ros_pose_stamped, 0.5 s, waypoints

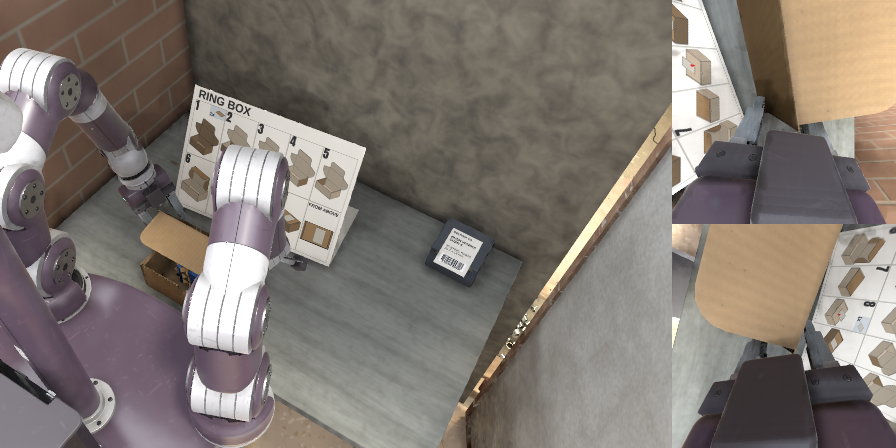R 344 -1 1013, 24 44 -86, 74 49 46, 54. L 348 191 1002, 5 -35 -94, -93 32 -17, 54. Base. Camera -202 -430 2056, 56 24 -79, 49 -87 9
right_pose: {position: {x: 0.3435, y: -0.0007, z: 1.0129}, orientation: {x: 0.433, y: 0.863, z: 0.261, w: 0.010}}
right_gripper: {position: 0.0545}
left_pose: {position: {x: 0.3478, y: 0.1913, z: 1.0018}, orientation: {x: 0.559, y: -0.810, z: 0.160, w: 0.077}}
left_gripper: {position: 0.0536}
base: {forward: 0.0000, left: 0.0000, turn_left: 0.000}

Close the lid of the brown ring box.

right_pose: {position: {x: 0.3352, y: -0.0003, z: 1.0001}, orientation: {x: 0.423, y: 0.862, z: 0.276, w: 0.040}}
right_gripper: {position: 0.0540}
left_pose: {position: {x: 0.3433, y: 0.1892, z: 0.9888}, orientation: {x: 0.560, y: -0.809, z: 0.163, w: 0.072}}
left_gripper: {position: 0.0597}
